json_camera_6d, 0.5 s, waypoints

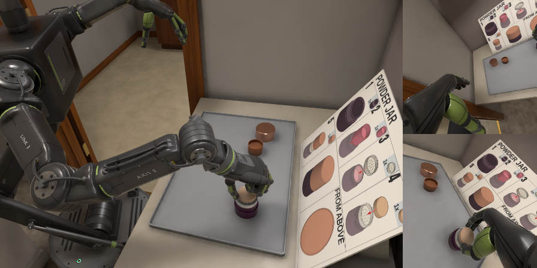R 107 134 699, 9 78 63, 96 -23 15, 36, tips 15 20 124, 24 71 125, 6 71 125, -10 43 56, -22 41 51. L -111 -272 888, 7 77 63, -99 11 -3, 96, tips 15 12 123, 21 -106 124, 4 -106 125, -13 -107 122, -28 -104 102. Camera 624, -7 -77 -63
{"right": {"position": [0.107, 0.134, 0.699], "rotation": [-0.258, -0.589, 0.766, 0.962, -0.227, 0.150], "gripper": 0.036, "thumb": [0.015, 0.020, 0.124], "index": [0.024, 0.071, 0.125], "middle": [0.006, 0.071, 0.125], "ring": [-0.010, 0.043, 0.056], "little": [-0.022, 0.041, 0.051]}, "left": {"position": [-0.111, -0.272, 0.888], "rotation": [0.090, 0.627, -0.774, -0.994, 0.111, -0.025], "gripper": 0.096, "thumb": [0.015, 0.012, 0.123], "index": [0.021, -0.106, 0.124], "middle": [0.004, -0.106, 0.125], "ring": [-0.013, -0.107, 0.122], "little": [-0.028, -0.104, 0.102]}}

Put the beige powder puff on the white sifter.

{"right": {"position": [0.107, 0.140, 0.702], "rotation": [-0.258, -0.586, 0.768, 0.962, -0.231, 0.147], "gripper": 0.022, "thumb": [0.016, 0.031, 0.122], "index": [0.023, 0.065, 0.124], "middle": [0.006, 0.065, 0.124], "ring": [-0.011, 0.043, 0.056], "little": [-0.021, 0.041, 0.051]}, "left": {"position": [-0.111, -0.272, 0.888], "rotation": [0.090, 0.626, -0.774, -0.993, 0.112, -0.025], "gripper": 0.096, "thumb": [0.015, 0.012, 0.123], "index": [0.021, -0.106, 0.124], "middle": [0.004, -0.106, 0.125], "ring": [-0.013, -0.107, 0.122], "little": [-0.028, -0.104, 0.102]}}
